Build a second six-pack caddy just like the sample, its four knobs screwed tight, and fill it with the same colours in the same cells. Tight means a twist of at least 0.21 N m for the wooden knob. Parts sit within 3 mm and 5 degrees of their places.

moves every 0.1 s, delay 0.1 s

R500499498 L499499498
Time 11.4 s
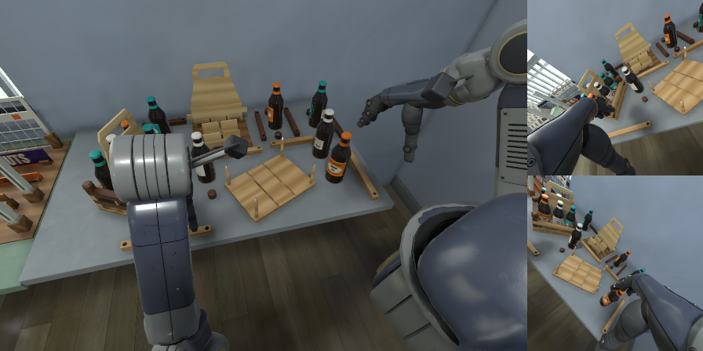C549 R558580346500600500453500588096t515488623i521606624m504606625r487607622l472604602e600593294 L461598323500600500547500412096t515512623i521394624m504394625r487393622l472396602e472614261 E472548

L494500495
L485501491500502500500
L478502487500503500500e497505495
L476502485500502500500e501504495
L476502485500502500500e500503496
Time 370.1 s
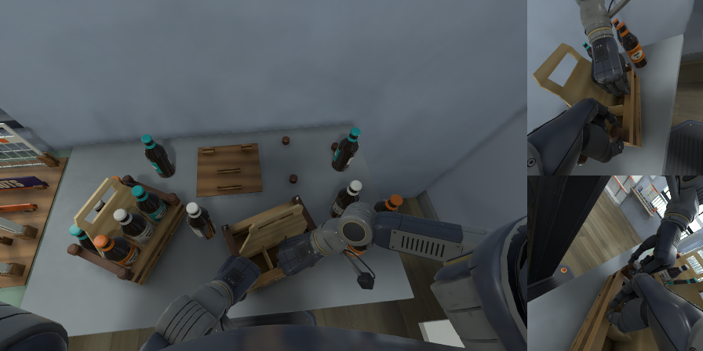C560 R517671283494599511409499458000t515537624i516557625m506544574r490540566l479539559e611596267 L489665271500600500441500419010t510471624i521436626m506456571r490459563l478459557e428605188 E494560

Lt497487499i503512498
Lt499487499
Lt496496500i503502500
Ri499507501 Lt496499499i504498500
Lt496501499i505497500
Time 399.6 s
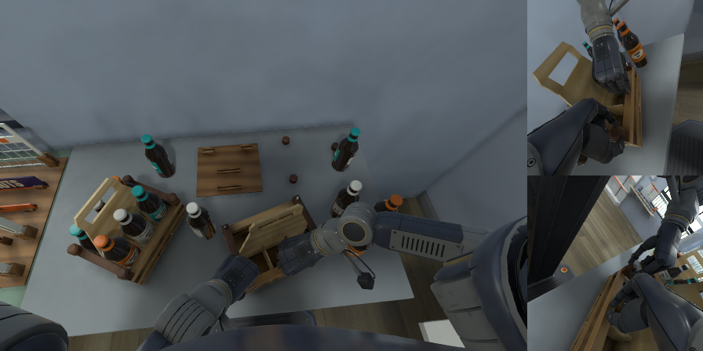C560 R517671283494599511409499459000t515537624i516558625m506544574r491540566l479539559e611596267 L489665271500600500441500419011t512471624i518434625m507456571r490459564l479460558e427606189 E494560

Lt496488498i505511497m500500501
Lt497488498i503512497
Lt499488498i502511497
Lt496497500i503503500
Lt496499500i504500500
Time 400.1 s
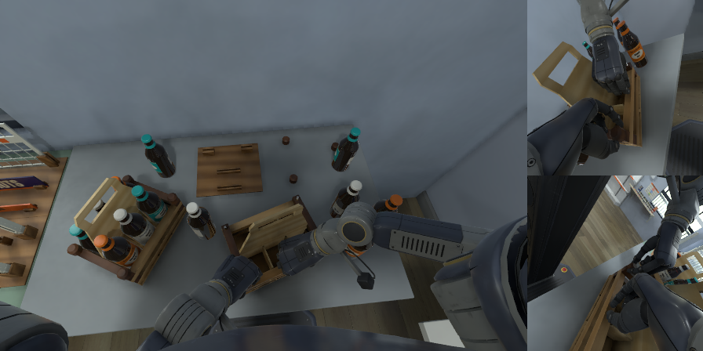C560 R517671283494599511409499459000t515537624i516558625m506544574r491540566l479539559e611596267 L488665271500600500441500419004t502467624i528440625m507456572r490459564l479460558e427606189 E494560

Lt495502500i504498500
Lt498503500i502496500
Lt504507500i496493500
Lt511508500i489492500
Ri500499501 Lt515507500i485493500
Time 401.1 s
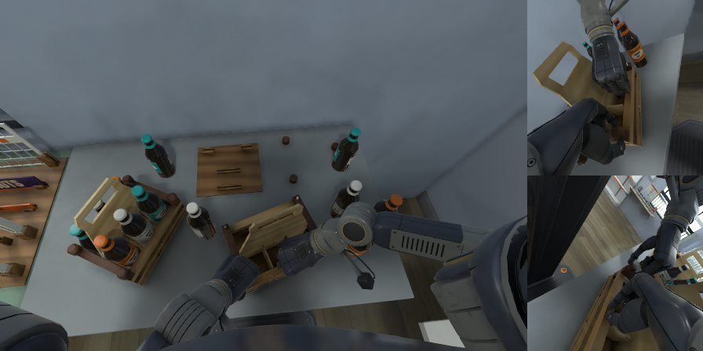C560 R517671283494599511409499459000t515536625i516556626m506544574r491540566l479539559e611596267 L489665271500600500441500419012t515472624i515433625m507456572r490459564l479460558e427606189 E494560

Lt498492498i502509498
Lt497492498i504509498
Ri499502500 Lt496491498i505510498
Lt495490499i505511498
Lt495489499i504511498
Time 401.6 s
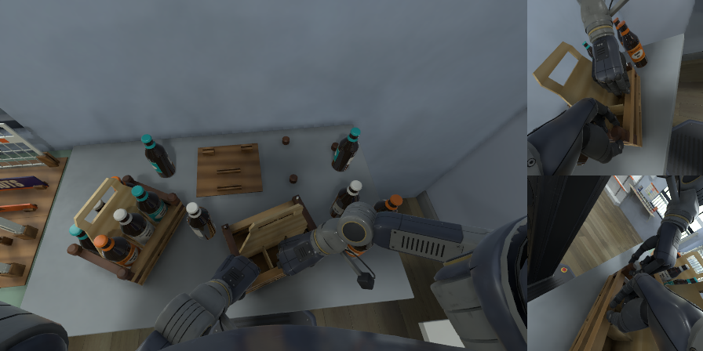C560 R517671283494599511409499459000t515537625i516557625m506544574r491540566l479539559e611596267 L489665271500600500441500419010t509470624i521435625m507456572r490459564l479460558e427606189 E494560

Lt496488499i504512498
Lt498487498
Li501511497
Lt496498500i503501500
Rt500497500 Lt494501500i504498500
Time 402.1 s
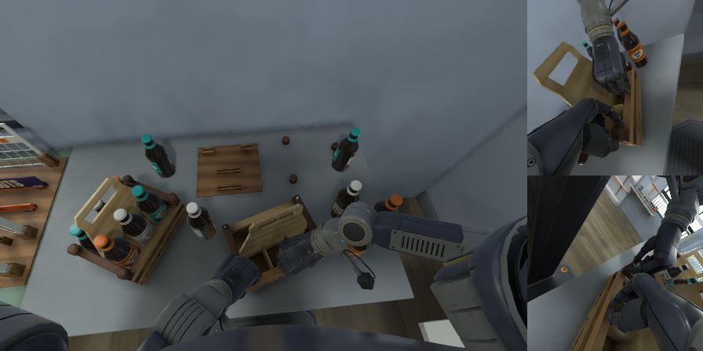C560 R517671283494599511409499459000t515537625i516558625m506544574r491540566l479539559e611596267 L488665271500600500441500419003t502466624i528440625m507456572r490459564l479460558e427606189 E494560

Lt495502500
Lt501505500i499494500
Lt509508500i492492500
Lt515509500i487492500
Lt514506500i486495500
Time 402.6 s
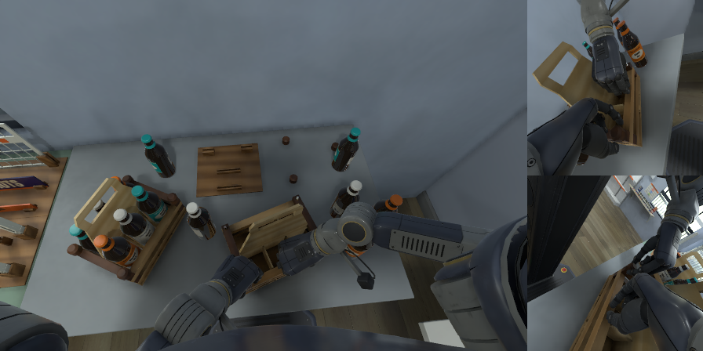C560 R517671283494599511409499459000t515536624i516557625m506544574r491540566l479539559e611596267 L489665271500600500441500419015t506474625i524431626m507456572r490459564l479460558e427606188 E494560

R503508501t500498501 Lt509500499i492501499
Lt504493499i497508499
Lt502489498i500512498
Lt499490498i501510498
Lt498492498i502509498
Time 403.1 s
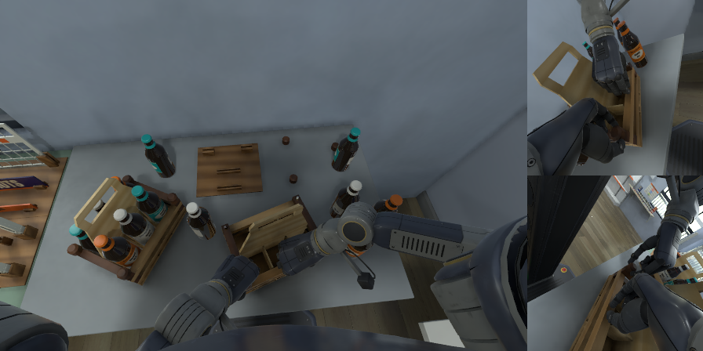C560 R517671283494599511409499459000t515536624i516557625m506544574r491540566l479539559e611596267 L489665271500600500441500419011t514471624i515434625m507456572r490459564l479460558e427606189 E494560

Lt497492498i503509498
Lt496491498i504509498
Lt495490499i505510498
Lt494489499i505511498
Lt495488499i504512498
Ri499502501 Li503512497
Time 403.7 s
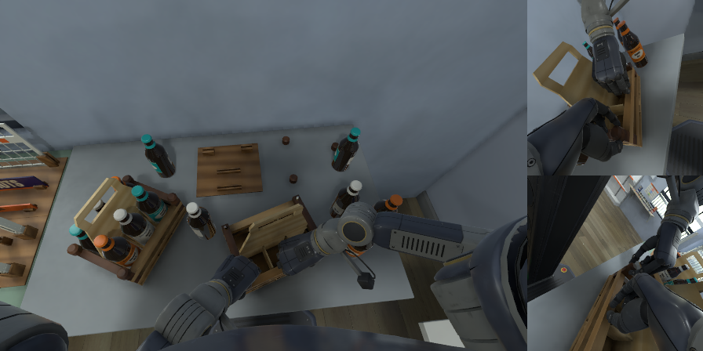C560 R517671283494599511409499459000t515536624i516557625m506544574r491540566l479539559e611596267 L489665271500600500441500419009t508470625i522435626m507456572r490459564l479460558e427606189 E494560

Lt498488498i502512497
Lt495497499i504503499
Rt501498501 Lt494500499i504500500
Lt494501500i504498500
Lt498504500i500496500
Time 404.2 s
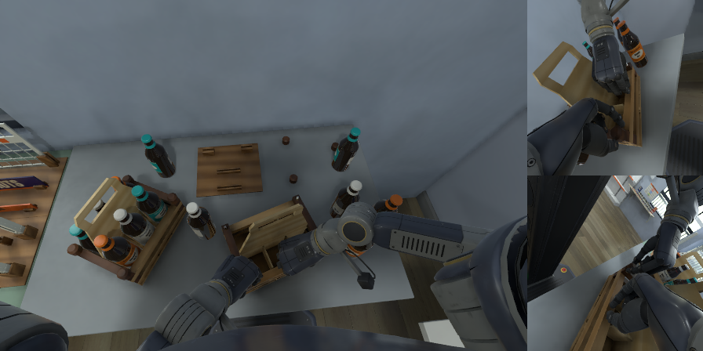C560 R517671283494599511409499459000t515536624i516557626m506544574r491540566l479539559e611596267 L489665271500600500441500419004t500467624i530439625m507456572r490459564l479460558e427606189 E494560

R502507501 Lt505507500i494493500
Lt513508500i488492500
Lt516507500i486494500
Ri499503501 Lt512502499i490499499
Lt506495499i495505499
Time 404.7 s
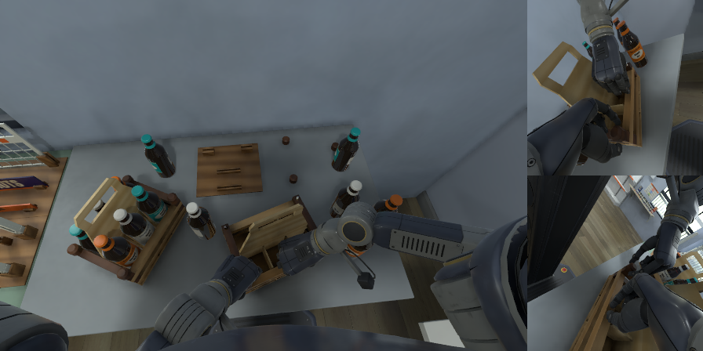C560 R517671283494599511409499459000t515536625i516557626m506544574r491540566l479539559e611596267 L489665271500600500441500419018t512476625i518430625m507456572r490459564l479460558e427606189 E494560

Lt502490498i499510498
Lt501489499i501511499
Ri499504500 Lt498492499
Lt497492498i503509498
Lt496491498i504509498
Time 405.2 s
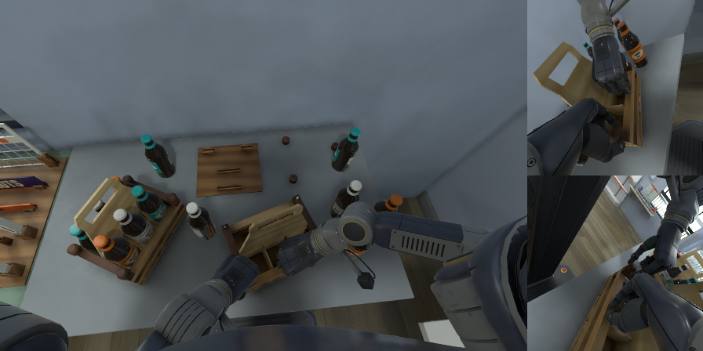C560 R517671283494599511409499459000t515537624i516558625m506544574r491540566l479539559e611596267 L489665272500600500441500419011t514471624i516434626m507456572r490459564l479460558e427606189 E494560

Lt495491498i505510498
Lt494490498i505511497
Lt494488498i505512497
Lt495487498i504512497
Lt496487498i502512497
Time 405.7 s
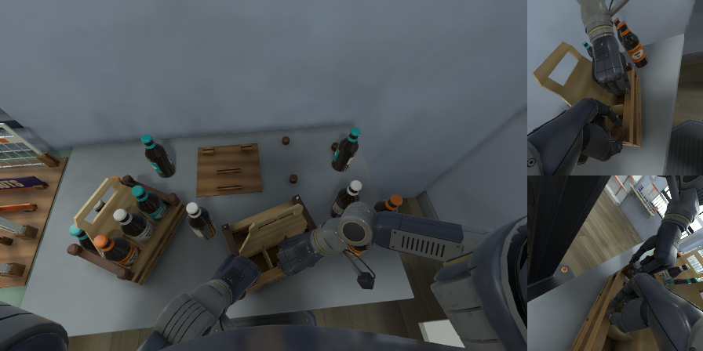C560 R517671283494599511409499459000t515537624i516558625m506544574r491540566l479539559e611596267 L489665271500600500441500419008t508469625i525438625m507456572r490459564l479460558e427606188 E494560

Rt500496501 Li500510498
Ri500502501 Lt492498499i503500500
Lt491500499i505497500
Lt492501499i503495500
Lt502505500i498493501
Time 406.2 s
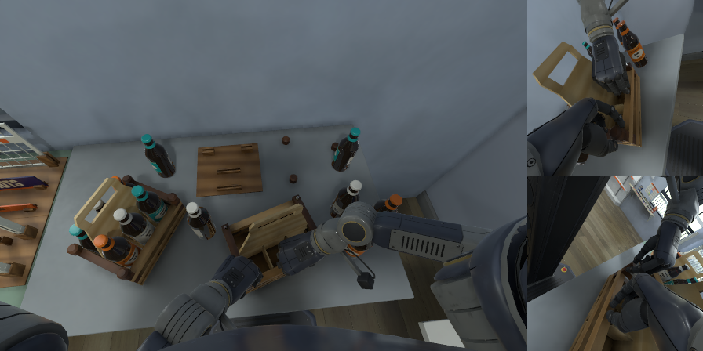C560 R517671283494599511409499459000t515537624i516558625m506544574r491540566l479539559e611596267 L488665271500600500441500419005t498467624i531440625m507456572r490459564l479460558e427605188 E494560

R502508500 Lt510508500i490492500
R502507500t500496501 Lt515508500i486493500
Ri499502501 Lt513504500i488497500
Lt508498499i493502499
L500499500t503492499i497508499
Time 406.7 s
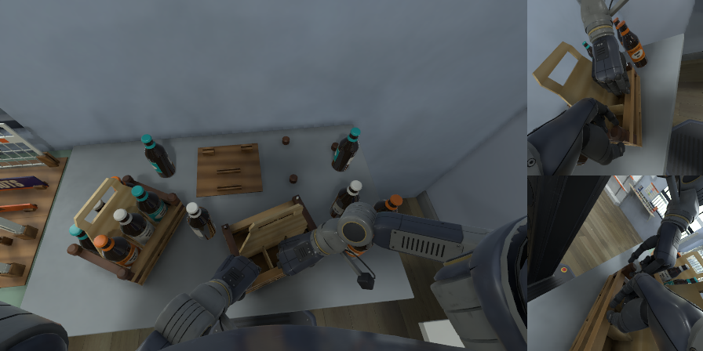C560 R517671283494599511409499459000t515536624i516557626m506544574r491540566l479539559e611596267 L489665271500600500441500419018t513476624i517430625m507456572r490459564l479460558e427606189 E494560

Lt501489498i500511498
Lt498491499i501510499
Lt498492498i502509498
Ri499503501 Lt497492498i503509498
Ri499504501 Lt496491498i505510498
Lt495490498i506510498
Lt494489498i505511497
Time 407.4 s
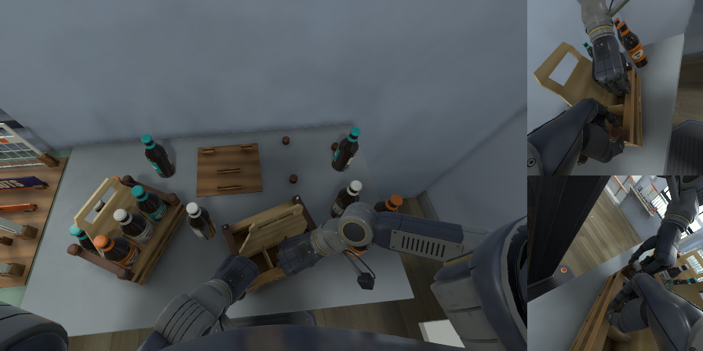C560 R517671283494599511409499459000t515536625i516556626m506544574r491540566l479539559e611596267 L489665271500600500441500419011t511471624i520435626m507456572r490459564l479460558e427606188 E494560

Lt494488498i504512497
Rt500496500 Lt495487498i502512497
Li501511498
Ri499505500 Lt493497499i504501500
Lt491499499i505498500
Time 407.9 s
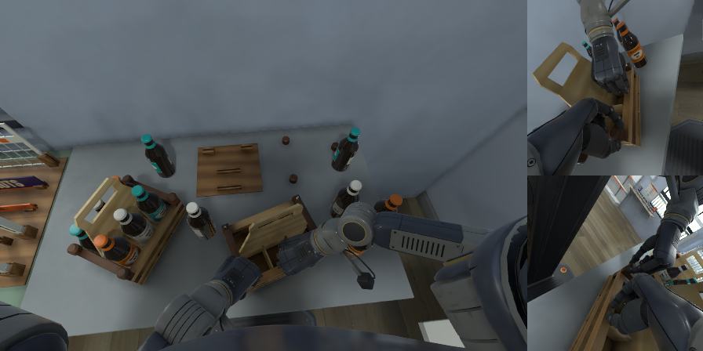C560 R517671283494599511409499459001t515534624i516556626m506544574r491540566l479539559e611596267 L489665271500600500441500419005t506468625i528441625m507456572r490459564l479460558e427605189 E494560

R503508501t501499501 Lt491500499i504496500
Rt501499501 Lt499504500i500495500
Rt501499501 Lt507507500i493492500
Rt501499501 Lt514508500i487492500
R501507500i499503501 Lt515506500i486494500
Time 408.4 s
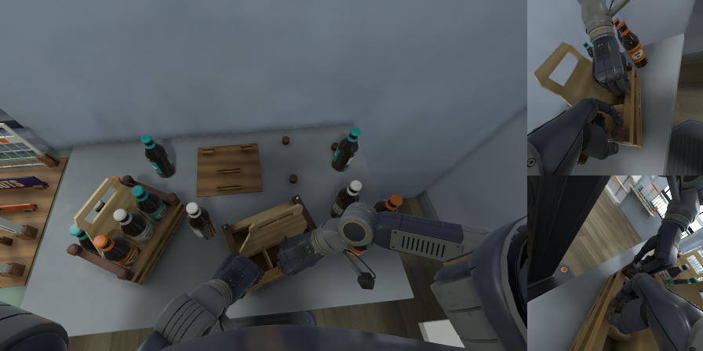C560 R518671283494599511409499459000t515536624i516559625m506544574r491540566l479539559e611596267 L489665271500600500441500419013t502472624i527433625m507456572r490459564l479460558e427606189 E494560

Lt510501500i490500500
Ri500502502 Lt505494499i496506499
Lt502489498i500511498
Lt499490498i501511498
Rt502500500
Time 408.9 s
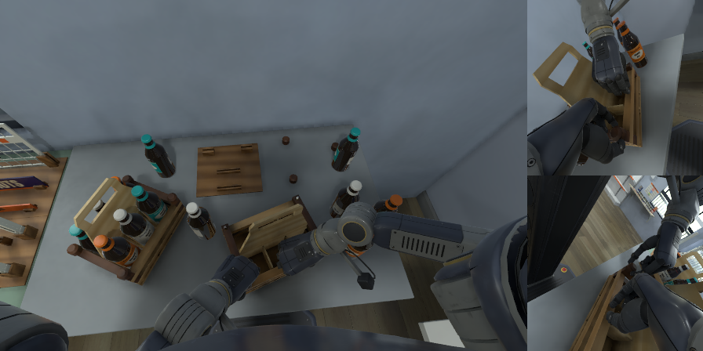C560 R517671283494599511409499459000t515535625i516557626m506544574r491540566l479539559e611596267 L489665271500600500441500419012t514471624i515434625m507456572r490459564l479460558e427606188 E494560

Lt497492498i502509498
Ri499504500 L499500500t496491498i504509498
Lt495490498i505510498
Rt501501500 Lt494489499i506511498
Rt502501500 Lt494488499i505512498
Lt495487499i504512498
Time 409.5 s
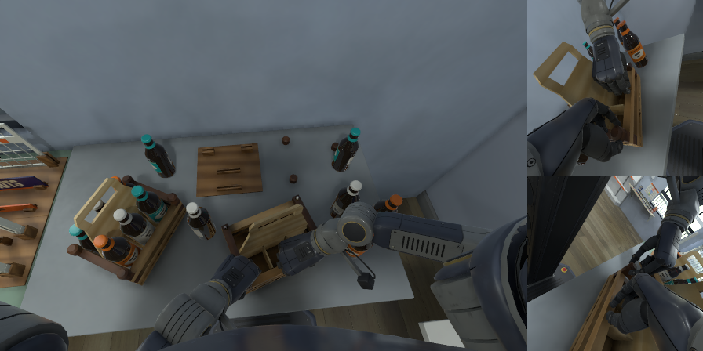C560 R517671283494599511409499459000t515536624i516558625m506544574r491540566l479539559e611596267 L488665271500600500441500419010t509470625i522435626m507456572r490459564l479460558e427605188 E494560

Li502512497
Lt499490499i500508498
Lt498494499i501504499
Rt502501500 Lt493498499i503499500
Lt492500498i505497500
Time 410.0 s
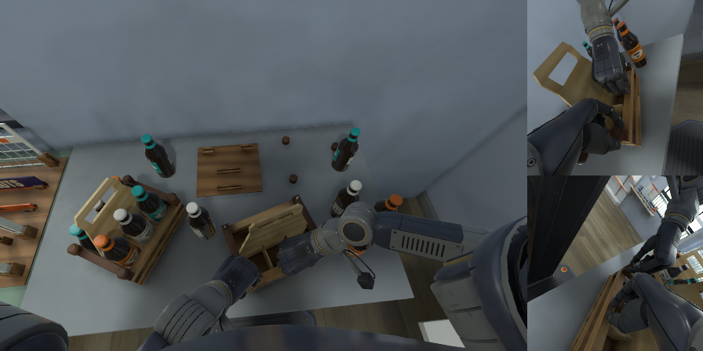C560 R517671283494599511409499459000t515536624i516558625m506544574r491540566l479539559e611596267 L488665271500600500441500419005t502468626i529441625m507456572r490459564l479460558e427605188 E494560

Lt496503499i501495500
Ri499502501 Lt505507499i495492500
Lt512509500i488492500
Rt502502500 Lt515507500i486494500
Lt498499500i501501500
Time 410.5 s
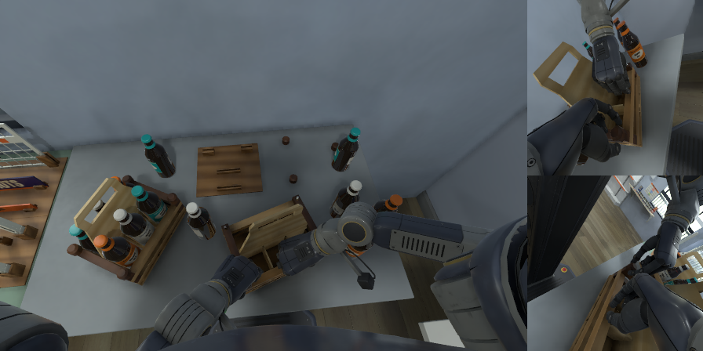C560 R517671283494599511409499459000t515536624i516557626m506544574r491540566l479539559e611596267 L488665271500600500441500419016t506474624i523431625m507456572r490459564l479460558e427605188 E494560

Lt503501500i498500500m500500502r500500501l500500501
Lt505502500i497499500m499501503r500500502
Ri500502501 Lt508500500i492496500r500501502l500501502
Lt504492500i495502500
Rt503502500 Lt501493500
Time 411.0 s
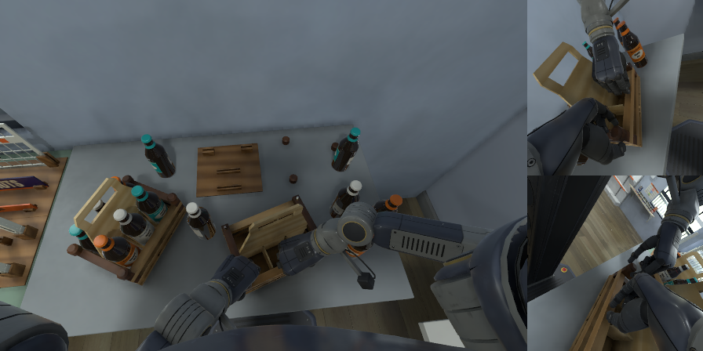C560 R517671283494599511409499459000t515536625i516557626m506544574r491540566l479539559e611596267 L488665271500600500441500419018t514475625i516429625m506457575r490460566l479461559e427605188 E494560

Lt501494500i500505500
Lt500500499i500506500
Lt500498499i500501500
Rt502503499 Lt502482494i502516495m500500498r500500499l500500499
R502507501i499503500 Lt504468488i505529488m500500497r500500497l501500497
Lt505460481i507536482m500500497
Lm500500497r500500497l501499497
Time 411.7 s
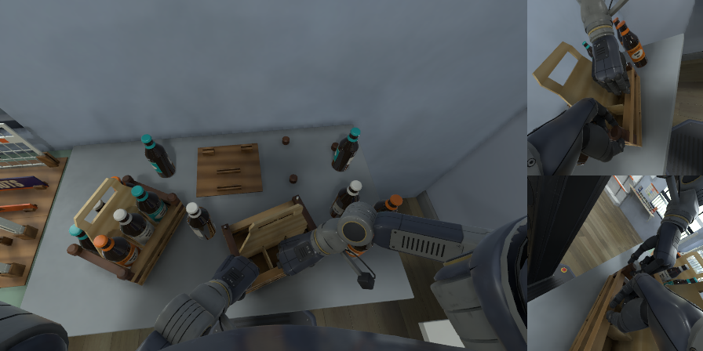C560 R517671283494599511409499459000t516537624i516557626m506544574r491540566l479539559e611596267 L488665271500600500441500419009t515470624i515434625m506457573r490460565l479461559e427605188 E494560

Lm500500497r500500497l501500497
R502507500t501501500 Lm500500497l500500498
Rt501500500 Lm500500497r500500497l500500498
hold
Lm500500497r500499497l500499498
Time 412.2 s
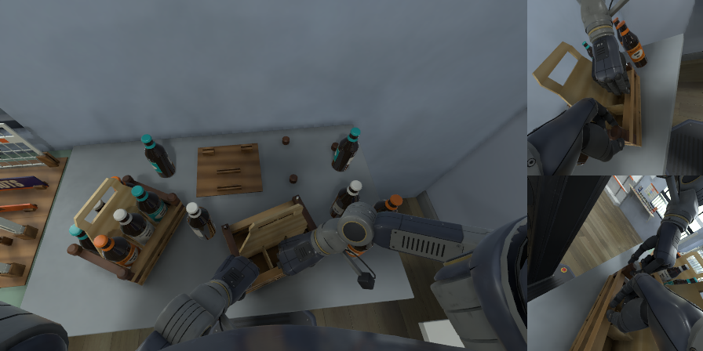C560 R517671283494599511409499459000t516538624i516558625m506544574r491540566l479539559e611596267 L488665271500600500441500419008t514469624i515434625m506457567r490460559l479460554e427605188 E494560

Rt501499500
Lm500500497l500499498
Ri500502501 Lm500499498r500499498
hold
R502508501t500499501
Lm500499499r499498499l500499499
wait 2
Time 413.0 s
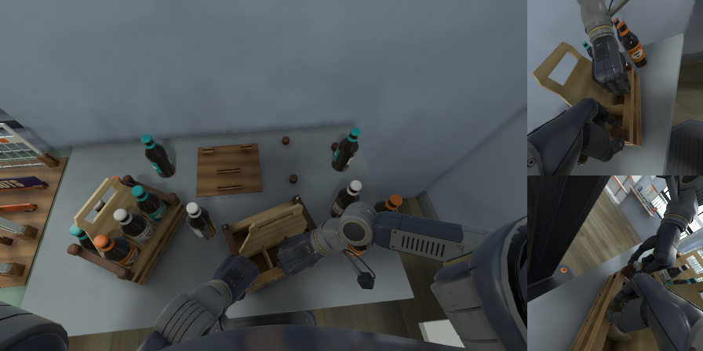C560 R517671283494599511409499459000t516537624i516557626m506544574r491540566l479539559e611596267 L488665271500600500441500419009t514469624i515434625m506455563r490457556l478458551e427605189 E494560

R502507501
hold
Rt499498500
Rt499497500
hold
Ri499503501
Rt499498501
R503508501
Rt499498501i499504501
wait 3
R502507501
Ri499504501 L500499501500502500500
Rt498497501 L500499500500503500500
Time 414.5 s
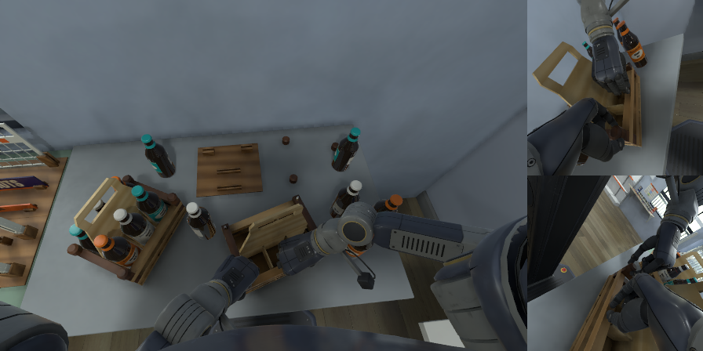C560 R517671283494599511409499459000t515537624i516557626m506544574r491540566l479539559e611596267 L488665271500600500441500419009t514469624i515434625m506455563r490457556l478458551e427606189 E494560

L500499500500504500500
Ri499505500 L500499501500504500500
Rt498496500 L500499501500504500500
L500499500500504500500
R502507501 L500499500500504500500
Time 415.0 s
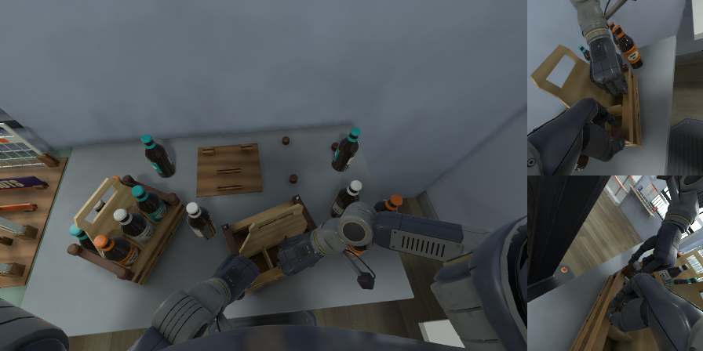C560 R518671283494599511409499459000t515537624i516558625m506544574r491540566l479539559e611596267 L488665271500600500435500424009t516469624i515434625m506455563r490457556l478458551e424607191 E494560

Ri499503501 L500499500500504500500
R502507501 L501499500499504500500
Rt499496502i499503502 L501499500500504500500
L501499500500504500500
L501499500500504500500
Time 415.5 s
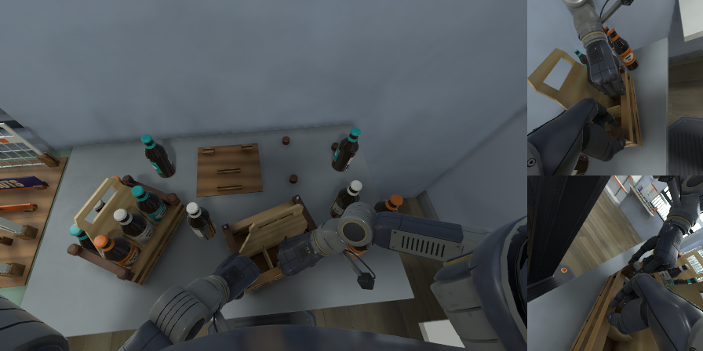C560 R517671283494599511409499459000t515537624i516558625m506544574r491540566l479539559e611596267 L488665271500600500430500428009t517469624i515435625m506455563r490457556l478458551e422608193 E494560

Rt499496501 L501499500500504500500t501463482
L501499500500504500500
L501499500499504500500
hold
L501499499500502500500
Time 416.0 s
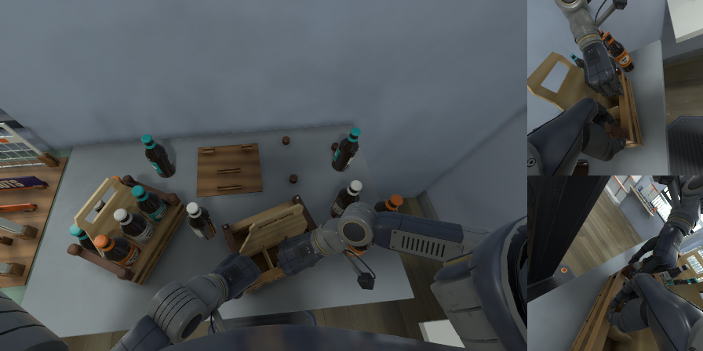C560 R517671283494599511409499459000t515537624i516557626m506544574r491540566l479539559e612596267 L488665272500600500425500434009t518469624i515435625m506455563r490457556l478458551e419609196 E494560

L501499499500502500500
L501499500500502500500
Lt499463482
Rt499495501i499505501 L501499499500502500500
hold
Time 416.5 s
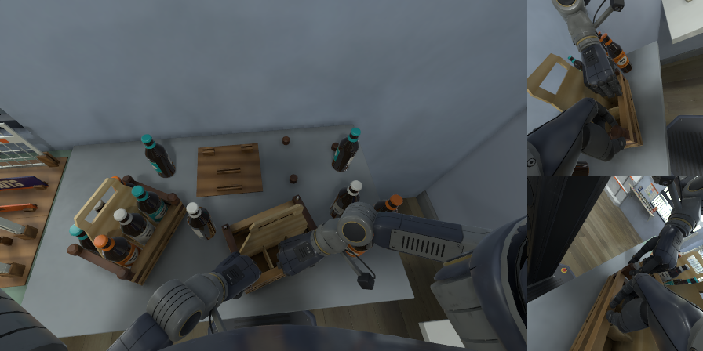C560 R517671283494599511409499459000t515537624i516557626m506544574r491540566l479539559e612596267 L488665271500600500424500435009t517468624i515434625m506455563r490457556l478458551e418609197 E494560

hold
L501499500500502500500
hold
Ri499505501
L501499500499502500500
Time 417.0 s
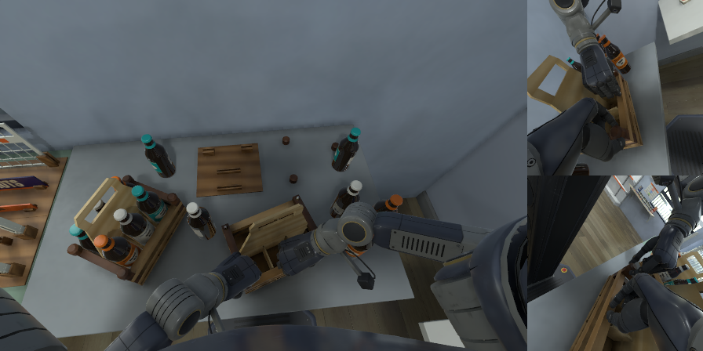C560 R517671283494599511409499459000t515537624i516557625m506544574r491540566l479539559e612596267 L488665271500600501422500437009t516468624i515434625m506455563r490457556l478458551e418610197 E494560

hold
Ri499505501 L500499500500502500500
hold
L501499500500502500500
hold
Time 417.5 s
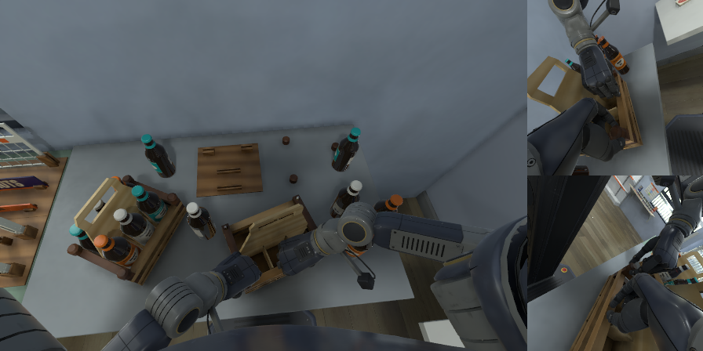C560 R518671283494599511409499459000t515537624i516557625m506544574r491540566l479539559e612596267 L488665271500600500421500439009t516468624i515434625m506455563r490457556l478458551e417610198 E494560

L501499500500502500500
L501499500500503500500t499463482i507536482
L501499500499504500500
Ri499505502 L501499500499504500500
L501499500500504500500
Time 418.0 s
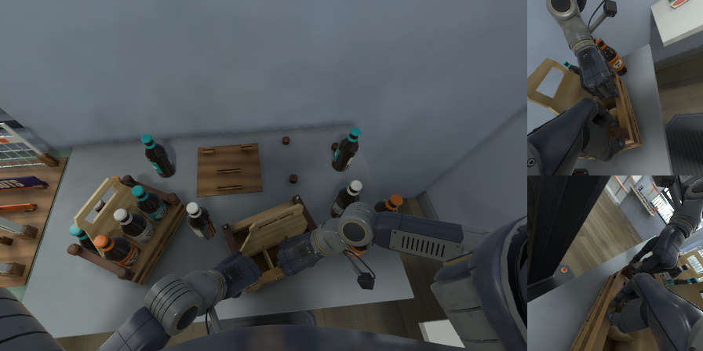C560 R518671283494599511409499459000t515537624i516557625m506544574r491540566l479539559e612596267 L489665271500600500418500442009t515468624i515434625m506455563r490457556l478458551e416611200 E494560

L500499500500504500500
L500499500500504500500
hold
hold
Ri499507501 L501499500t499473489i505527489
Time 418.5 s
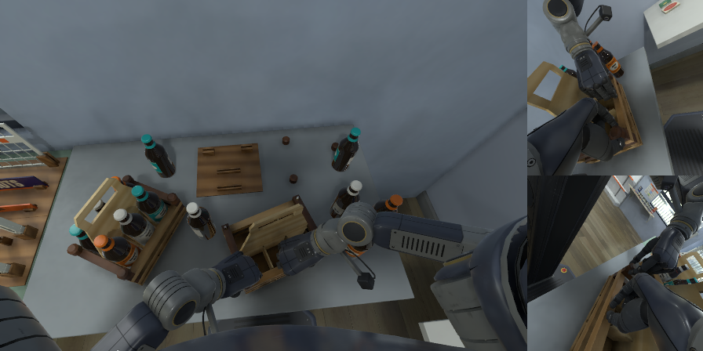C560 R517671283494599511409499459000t515536624i516557625m506544574r491540566l479539559e612596267 L488665271500600500415500447009t515469624i515434625m506455563r490457556l478458551e415611201 E494560

Rt500495501 Lt499492498i501508498
Lt500501500i500499500
Rt500495501 Lt500502500i500498500
Lt500502500i500497500
Lt500504500i500496500m500500501
Lt500513499i500489500m500501505r500501502l500501501
Li500493500m500502507r500502506l501502505
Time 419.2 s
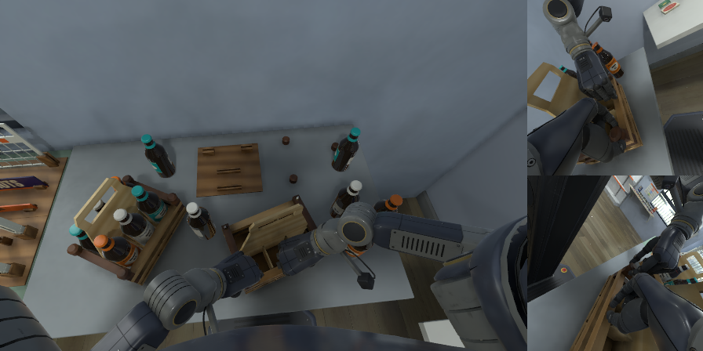C560 R517671283494599511409499459000t515536624i516557625m506544574r491540566l479539559e611596267 L489665271500600500415500447016t515473625i515431625m506455563r490457556l478458551e415611202 E494560

Lt500508500m500502508r500502504l500502504
Lt500501500m500500506r500503504l501501506
Lr500501505
Lm500499502l500500504
Lm500500501r500499503l500500502
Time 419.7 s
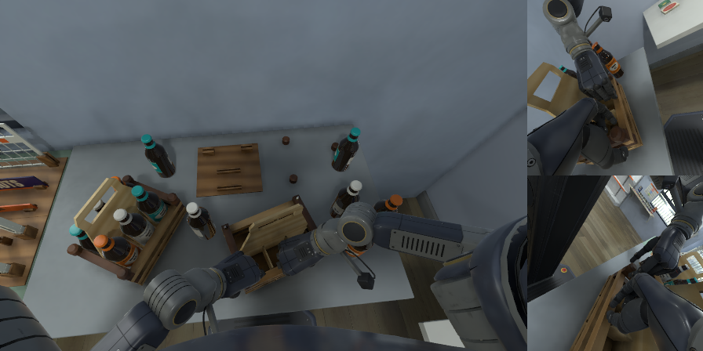C560 R517671283494599511409499459000t515536624i516557625m506544574r491540566l479539559e611596267 L489665271500600500415500447029t515483624i515423625m506456573r490461562l479461557e415611202 E494560

hold
Lr500500501
hold
Ri499507502
hold
hold
Rt500496502i499507502
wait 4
Rt500494501
R502507501
hold
hold
Rt501494501 L500500500500494500500
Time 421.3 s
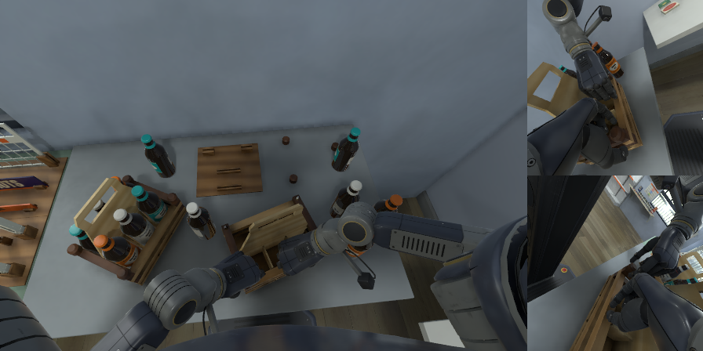C560 R517671283494599511409499459000t515537625i516557626m506544574r491540566l479539559e611595267 L489665271500600500415500447028t515483624i515423625m506456574r490460566l479461559e415611202 E494560

Ri499507501 L500500500500487500500
L500500500500484500500
L500500500500484500500
L500500500500484500500
R502507501 L500500500500484500500
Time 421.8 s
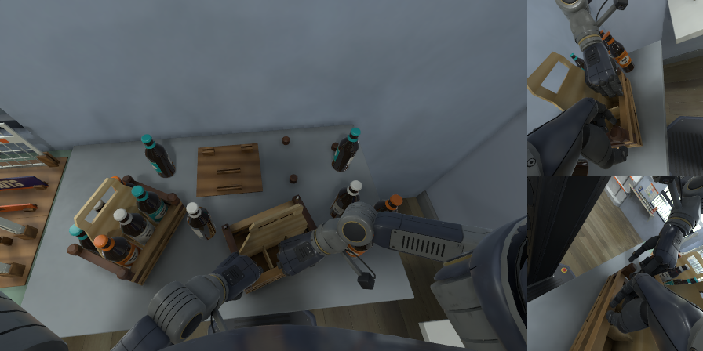C560 R517671283494599511409499459000t515537624i516558625m506544574r491540566l479539559e611596267 L489665271500600500428500430028t515483624i515423625m506456574r490460566l479461559e420609195 E494560

L500500500500484500500
L500500499500484500500
Rt501494501 L500501500500484500500
Ri499506502 L500501500500484500500
L500500500500484500500
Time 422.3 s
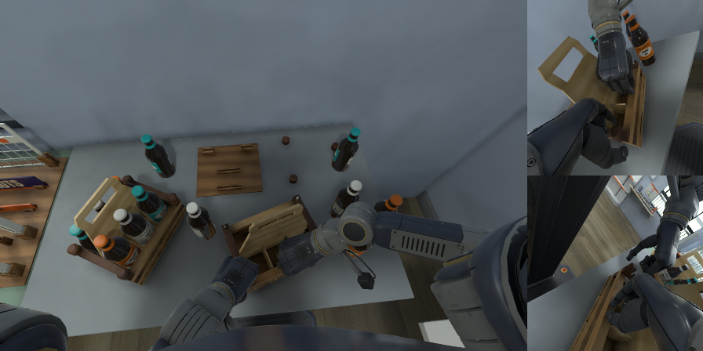C560 R517671283494599511409499459000t515536624i516558625m506544574r491540566l479539559e611596267 L489665271500600500453500412028t515483624i515423625m506456574r490460566l479461559e434603184 E494560

L500500500500485500500
R502508501 L500500500501491500500
Rt501497501 L500500500500497500500
R502508501
Rt501498501 L499500501500500500500
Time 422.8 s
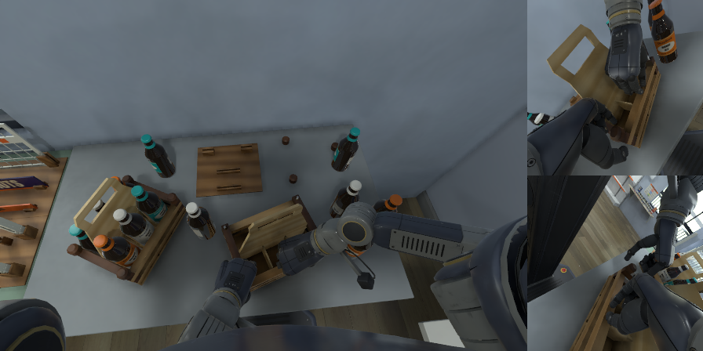C560 R517671283493599511409499459001t515534624i516557626m506544574r491540566l479539559e611596267 L489665271500600500472500404028t515483624i515423625m506456574r490460566l479461559e447596179 E494560

Ri499507501 L499500500
hold
R502507501t501499501 Lt500496500i500504500
Lt500495500i500505500
Ri499505501
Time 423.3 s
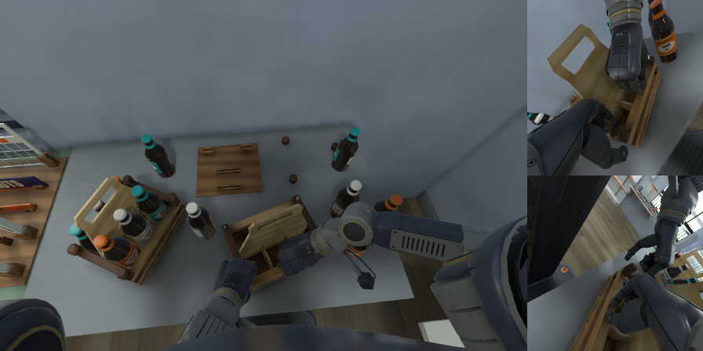C560 R517671283494599511409499459000t515536625i516559626m506544574r491540566l479539559e611595267 L489665271500600500472500404026t515481624i515425625m506456574r490460566l479461559e447596178 E494560

Rt501498500 Lt500496500i500504500
Li500504500
Ri500504501 Lt500497500i500504500
Ri500504501 Lt500497500i500505500
Ri500503501 Lt500497500i500504500
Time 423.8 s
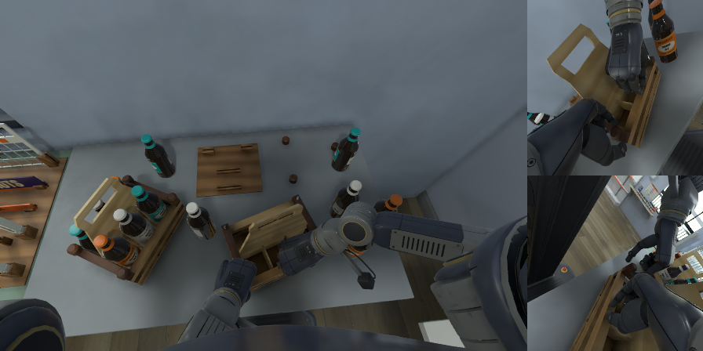C560 R517671283494599511409499459001t515535624i516559625m506544574r491540566l479539559e611595267 L489665271500600500472500404018t516476624i515431625m506457574r490460566l479461559e447596178 E494560

Lt500496500i499500500
Ri499503501 Li500499500
Rt501500500 Lt499496500
Lt499496500
hold
Rt501501500 Lt501494498i501508498
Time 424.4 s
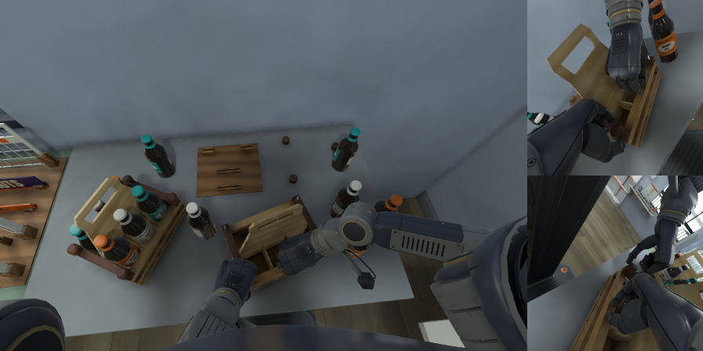C560 R517671283494599511409499459001t515535624i516558626m506544574r491540566l479539559e611595267 L489665271500600500472500404010t515470624i515432625m506456574r490460566l479461559e447596178 E494560

Ri500503501 Lt502480493i503523493m500500498r500499498l500500498
Rt501502500 Lt504468485i506534485m500500497r500500497
Lt504465483i506536483m500500497r500500497l501500497
Ri500502501 Lt504465483i507536483m500500497r500500497
Rt501502500 Lm500500497r500500497l501499498
Lm500500497r500500497l500500498
R502508501 Lm500500497r500500497l500500498
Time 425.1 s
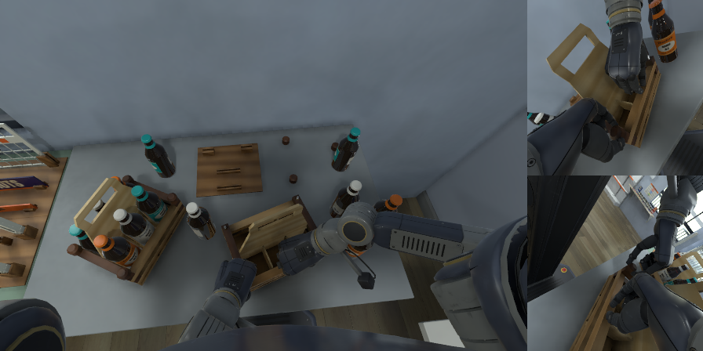C560 R517671283494599511409499459000t515535625i516558626m506544574r491540566l479539559e611595267 L489665271500600500472500404008t516468624i515434625m506456569r490460561l479460556e447596178 E494560

Rt501503500
Lm500500497r500499497l500499498
R501507501i499501500
hold
Lm500499498r500499499l500499498
